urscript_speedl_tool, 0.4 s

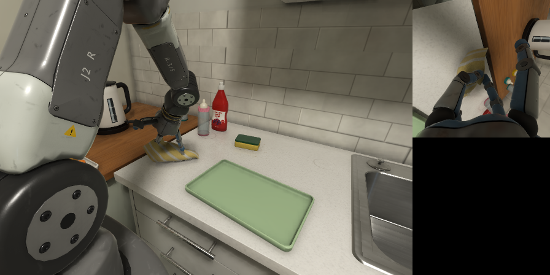R -146 280 576, -42 78 45, 21 -40 89, 0, tips 0 -4 123, 75 0 122, 0 7 125, -83 0 119. Camera 384, 1 43 90, 100 -2 0

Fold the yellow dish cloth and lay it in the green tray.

speedl(in_tool([0.032, 0.021, -0.042, 0.11, 0.07, 0.02]), a=5)
rq_move(255)
set_thumb([0.000, 0.000, 0.000])
set_index([0.000, 0.000, 0.000])
set_middle([0.000, 0.000, 0.000])
set_ring([0.000, 0.000, 0.000])
